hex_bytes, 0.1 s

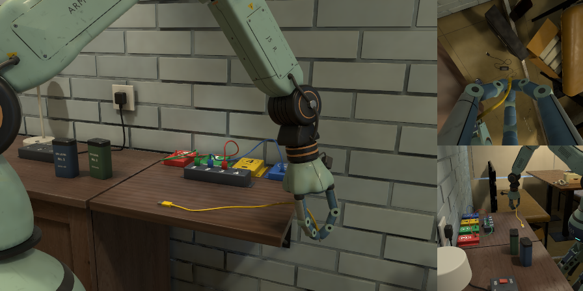R 195 353 666, 22 97 -9, 32 -16 -93, 0, tips 0 -11 146, 7 5 146, -4 2 145. Base. Camera 1159, 0 26 97, 100 -1 0

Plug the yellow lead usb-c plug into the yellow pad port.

8537F978582F7CF76FFFE800800800800800800800800800800800800
